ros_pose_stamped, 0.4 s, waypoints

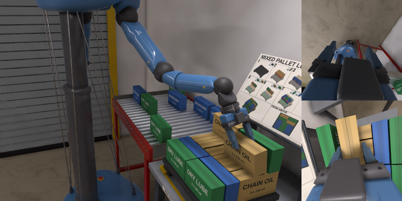R 50 -922 207, -1 -49 -87, -90 39 -21, 61. L 252 658 155, 0 0 -100, 94 -34 0, 94. Base. Camera -810 -1290 687, 66 67 -34, 71 -70 1
right_pose: {position: {x: 0.0498, y: -0.9215, z: 0.2067}, orientation: {x: 0.511, y: -0.821, z: 0.213, w: 0.138}}
right_gripper: {position: 0.0611}
left_pose: {position: {x: 0.2518, y: 0.6580, z: 0.1551}, orientation: {x: -0.819, y: -0.574, z: 0.001, w: 0.001}}
left_gripper: {position: 0.0940}
base: {forward: 0.0000, left: 0.0000, turn_left: 0.000}

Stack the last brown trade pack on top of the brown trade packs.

right_pose: {position: {x: 0.0491, y: -0.9215, z: 0.2353}, orientation: {x: 0.510, y: -0.822, z: 0.213, w: 0.138}}
right_gripper: {position: 0.0608}
left_pose: {position: {x: 0.2517, y: 0.6581, z: 0.1553}, orientation: {x: -0.819, y: -0.574, z: 0.001, w: 0.001}}
base: {forward: -0.0001, left: 0.0000, turn_left: 0.000}
